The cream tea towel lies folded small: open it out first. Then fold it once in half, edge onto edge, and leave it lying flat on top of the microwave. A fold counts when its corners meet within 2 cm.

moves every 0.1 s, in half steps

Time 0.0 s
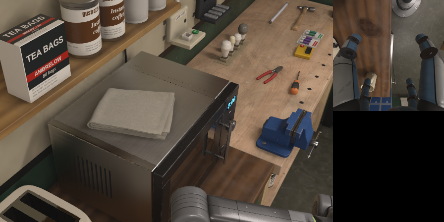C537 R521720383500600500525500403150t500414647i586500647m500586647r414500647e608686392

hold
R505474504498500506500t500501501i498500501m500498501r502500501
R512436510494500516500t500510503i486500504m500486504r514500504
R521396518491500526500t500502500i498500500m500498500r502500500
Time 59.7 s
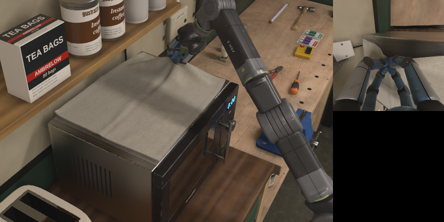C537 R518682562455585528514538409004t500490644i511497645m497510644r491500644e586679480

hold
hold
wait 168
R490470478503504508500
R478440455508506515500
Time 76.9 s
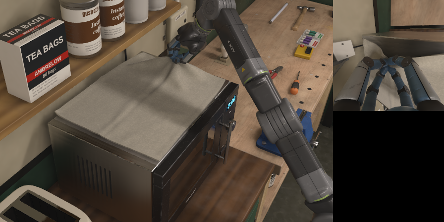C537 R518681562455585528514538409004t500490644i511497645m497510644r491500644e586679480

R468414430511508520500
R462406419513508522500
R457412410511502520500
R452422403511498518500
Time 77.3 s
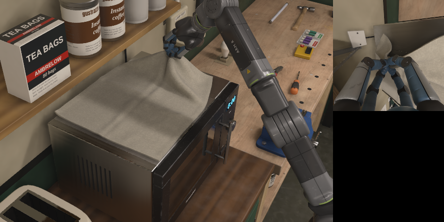C537 R512668552447577535506545411001t500492643i510496644m496509644r493499643e588674469

R447434396510492516500
R444442391509490514500
R441456388506488511500
R438468385503486508500
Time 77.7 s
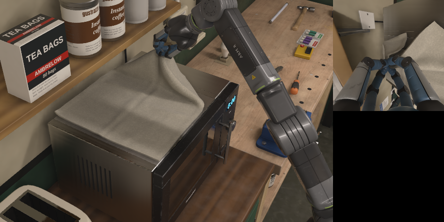C537 R505660538441572537506549413002t500492643i510496644m496509644r493499643e589671459

R436484384502484507500
R434498384503482505500
R431512384503480508500
R431524387505478507500
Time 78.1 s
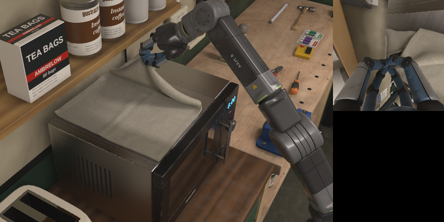C537 R494657519435569532512551415002t500492643i510497644m496509644r493499643e589670451

R433540391500478500500
R433552397496478489500
R434566403493478478500
R435574410490478472500
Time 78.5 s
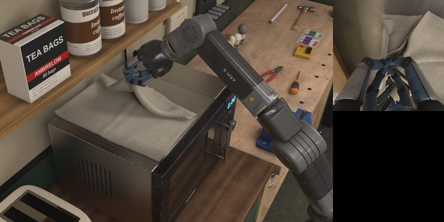C537 R484664503434571525523550417002t500492643i510497644m496509645r493499643e588671445

R445578423490482472500
R455578439493486475500
R465576451494490479500
R469574460494492482500
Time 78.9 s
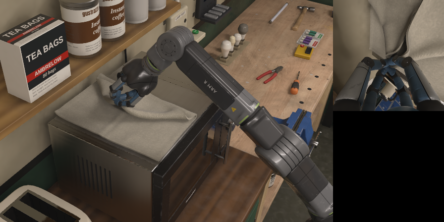C537 R477674494441579517535544417002t500492643i510497644m496510645r493499643e580676447

R472574462494494482500
R474570466496494483500
R481552476
R489532485498498493500
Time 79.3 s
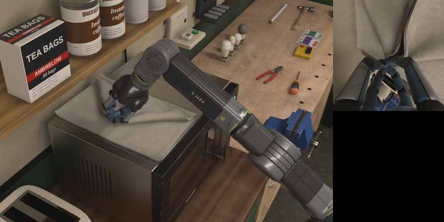C537 R472686488448585513542538417002t500492643i510497644m496510645r493499643e576680446

hold
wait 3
Rt500511494i479503487m504479486r518501488
R500498500t500512493i478503486m504477485r519501487
Rt500510494i480503488m503480487r517501489
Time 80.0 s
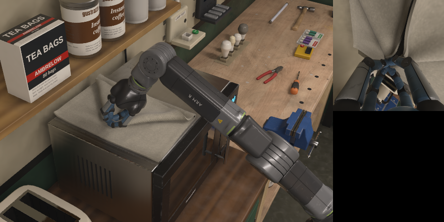C537 R472688487450585512542537417001t500493643i510497644m496509645r493500643e575680446

Rt500503498i490503494m503490494r508500495
R500498500t500492503i505503501m503505501r493500502
R500498500t500488503i510503502m503510502r488500503
Rt500489503i510503502m504510502r488500503
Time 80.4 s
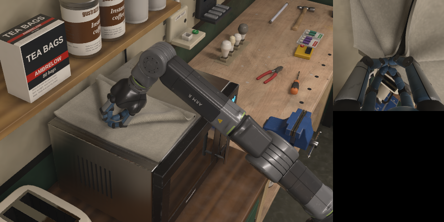C537 R472687487450585512542537417013t500486645i514499645m497514646r487499645e575680446

R500498500t500494501i508501502m504508501r493501502
Ri503500501m502503501
Rt500501500i500499500m501500500
Rt500497500i503500500m500503500r496500500
R500498500
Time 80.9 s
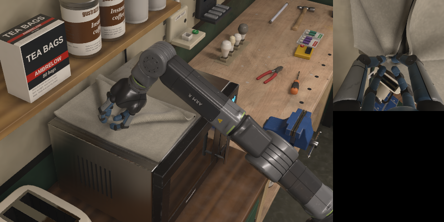C537 R472687487450586512542537417025t500480646i521500647m500521647r480500647e575680447

hold
hold
R500498500t500495500i505500500m500504500r496500500
R500496500t500496500i504500500r496500500
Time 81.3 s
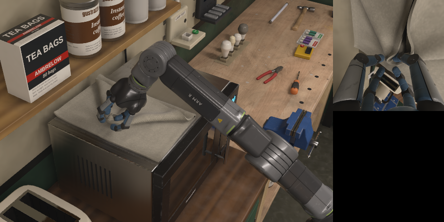C537 R472687487450585512542537417035t500474646i525500647m500525647r475500647e575681447

R504482498500500503500t500495500i505500500m500504500r495500500
R511458494500500506500t500494500i506500500m500506500r494500500
R517444504496498510500
R522442524485496514500t500494500i507500500m500507500r493500500
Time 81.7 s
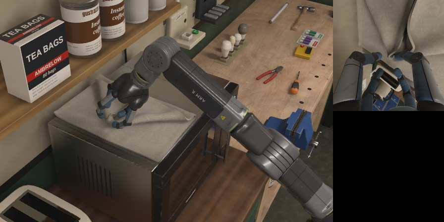C537 R473681486447584512542538417047t500468646i531500647m500531647r469500647e576680448

R523448547473494519500t500497500i505500500r495500500
R526454562468492525500t500495500i506500500m500506500r493500500
R531462572464490527500t500496500r496500500
R537470580461490527500t500495500i505500500m500505500r495500500
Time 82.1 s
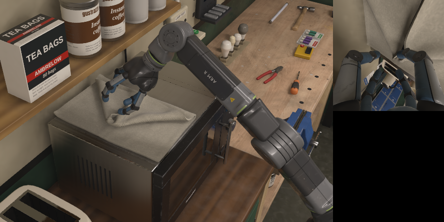C537 R477674494438578497541529414059t500462647i537500647m500537647r462500647e579677455

R546486590459492523500t500496500i504500500m500504500r496500500
R557498599456492517500t500497500i504500500m500504500r496500500
R566510607453492512500t500497500i504500500m500504500r497500500
R571516614452492509500
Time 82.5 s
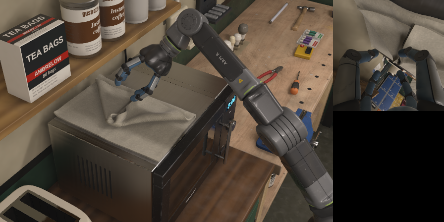C537 R485674508431569477543513410068t500458647i542500647m500542647r458500647e584675464

R562516599459494507500
R545510568472496505500r499500500
hold
hold
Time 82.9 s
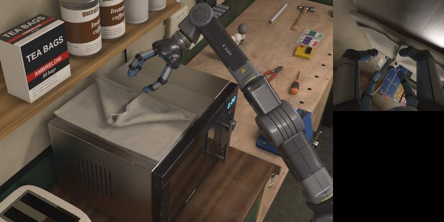C537 R491675518430563466544501410070t500457647i543500647m500543647r457500647e585678475

hold
hold
hold
R499520507502500494500
R498538511505500488500
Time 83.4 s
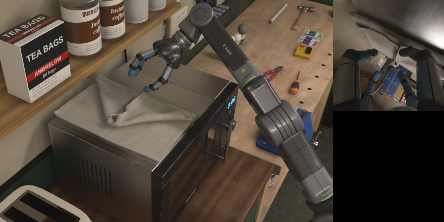C537 R492676519431564466545500410070t500457647i543500647m500543647r457500647e585678476

R498544511506500487500
R498536506506500487500
R499522489506498490500
R499514473508498488500
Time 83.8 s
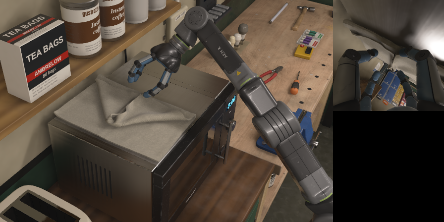C537 R491681520435568468545500411070t500457647i543500647m500543647r457500647e584680476

R499510452509496484500
R500508436511494478500
R502508425512492476500
R501508419512492476500i499500500m500499500r501500500
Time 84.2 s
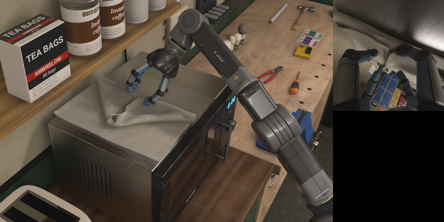C537 R492683510444577470547500412070t500457647i543500647m500543647r457500647e582679472

R505506415510492482500t500504500i494500499m500494499r506500499
R508506417508492488500t500502500i498500500m500497500r502500500
R512504415504492493500t500505499i493500499m500493499r507500499
R513502421503492497500t500501500i500500501m499500500r500500501
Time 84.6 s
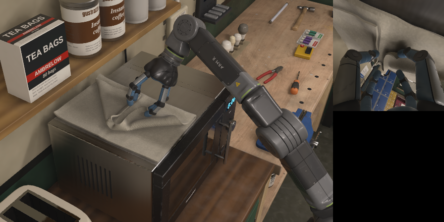C537 R493684498450581471551501414060t500461646i538500646m500538646r462500646e583675462

R510502440m500501500r499500500
R507500464501496498500i502500500
hold
hold
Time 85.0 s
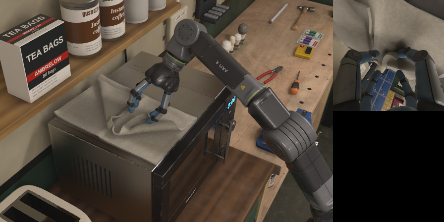C537 R494684492451582470553501415063t500461646i539499646m500539646r460500646e586672456

Ri501501500
hold
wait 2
R504502477500496500500t500501500i498500500m500498500r502500500e518488489
R508502454500494500500t500505499i493500499m500493499r507500499
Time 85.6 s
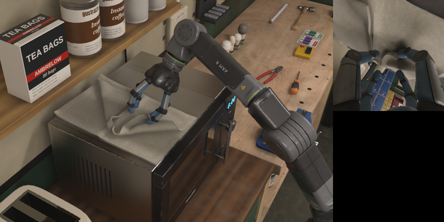C537 R494684491451582470553501415061t500461646i539500646m500539646r461500646e587672456

R512502431500492500500t500502500i499500500m500498500r502500500
R514502420500492500500t500504499i494500499m500494499r506500499
R514504417500492500500t500513496i482500494m500482494r518500494
R515504415500492500500t500503501i497500501m500497501r503500501
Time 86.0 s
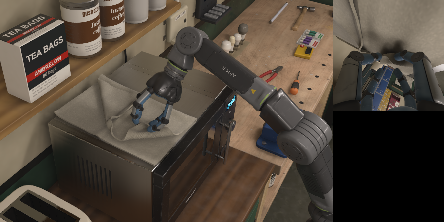C537 R496685480452582468557501418039t500471644i526500643m500526643r473500643e593668450

R515504418500490500500t500503500i495500500m500495500r505500500
R515504418500490500500t500497502i505500503m500505503r495500503
R515504418500490500500t500501500i499500500m500499500r502500500
R514504420498492499500t500506499i493500498m500492498r508500498
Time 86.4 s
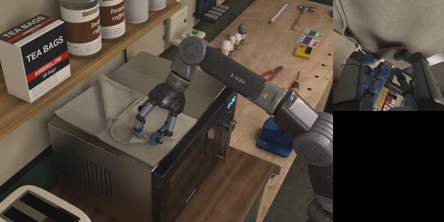C537 R498685468454582465561501421042t500470646i528500645m500528646r472500646e600664445

R510502440t500508497i489500496m500489496r511500496
Rt500505499i493500498m500493498r507500498
R503500484500498500500t500501500i499500500m500499500r501500500
Rt500499501i503500502m500502502r497500502
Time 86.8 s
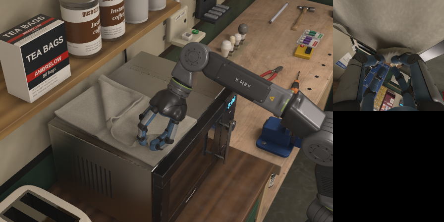C537 R499685462455582464562500422028t500476644i520500643m500520643r480500643e605663444

Rt500498501m500503502
Ri503500502m500503502r497500502
Rt500499501
Rt500499501i502500501m500502501r498500501
hold
R500500497
R499502483500498500500
